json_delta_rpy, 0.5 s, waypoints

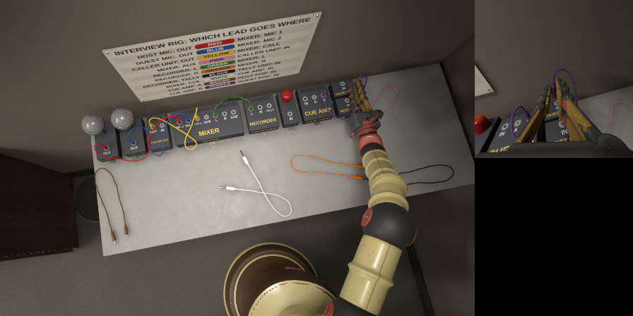R 882 -151 143, 96 18 -21, 15 -97 -17, 11. Base. Camera 327 219 1294, 21 3 -98, 11 -99 -1

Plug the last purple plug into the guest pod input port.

{"arm": {"position": {"x": 38.5, "y": 11.0, "z": -33.5}, "rotation": {"roll": -8.2, "pitch": -9.2, "yaw": 8.1}, "grip": 0.00}, "base": {"forward": -0.1, "left": 0.1, "turn_left": 0.0}}
